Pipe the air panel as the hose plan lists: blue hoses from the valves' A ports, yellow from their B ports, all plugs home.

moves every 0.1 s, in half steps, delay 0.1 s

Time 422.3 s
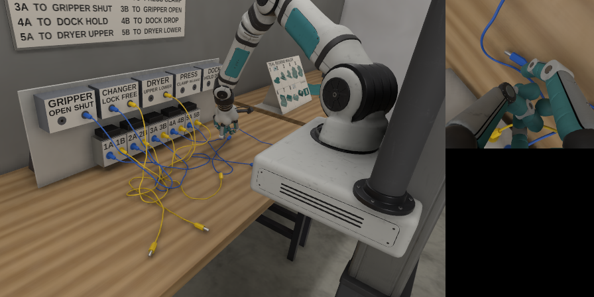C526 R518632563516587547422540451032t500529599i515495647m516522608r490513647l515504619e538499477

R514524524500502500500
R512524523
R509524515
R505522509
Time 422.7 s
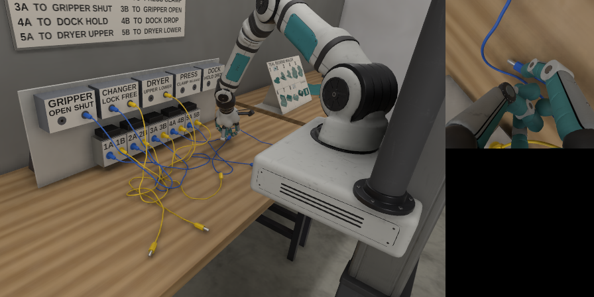C526 R520638568516587547422540452032t500529599i515495647m516522608r490513647l515504619e539505481

R502518503
R503516501
R503508501
hold
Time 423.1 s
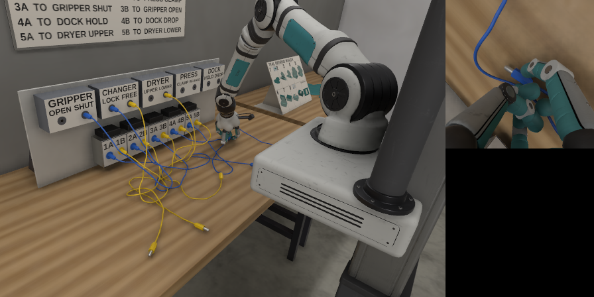C526 R521642570516587547422540452032t500529599i515495647m516522608r490513647l515504619e538508482

hold
R501498497
hold
hold
hold
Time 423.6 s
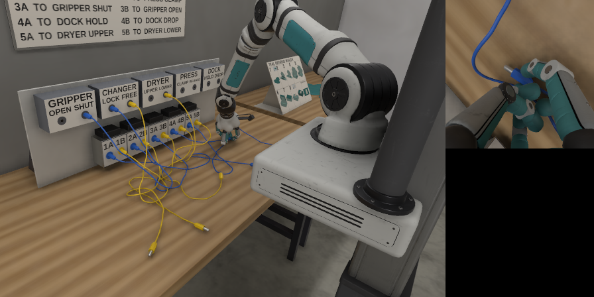C526 R521642570516587547422540452032t500529599i515495647m516522608r490513647l515504619e538508482

Ri485505494r509488494
Ri483505491r511486491
Ri483505490r511486490
Ri482507487r514486486
